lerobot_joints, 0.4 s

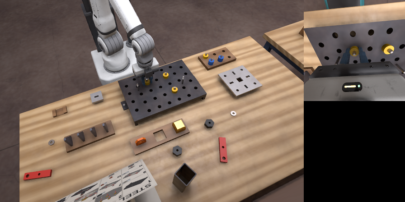R joints -17 -2 136 0 47 16, 361 90 838, -1 0 -100, -1 100 0, 27. Torso joints 318. Base. Camera 909 -76 1522, -53 17 -83, 38 92 -5
{"j1.pos": -16.5, "j2.pos": -2.3, "j3.pos": 136.0, "j4.pos": 0.1, "j5.pos": 46.6, "j6.pos": 15.9, "grip.pos": 24, "t1.pos": 318.3, "forward.pos": 0.0, "left.pos": 0.0, "turn_left.pos": 0.0}

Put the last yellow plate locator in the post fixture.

{"j1.pos": -16.6, "j2.pos": -2.3, "j3.pos": 136.0, "j4.pos": 0.1, "j5.pos": 46.6, "j6.pos": 15.9, "grip.pos": 35, "t1.pos": 318.3, "forward.pos": 0.0, "left.pos": 0.0, "turn_left.pos": 0.0}
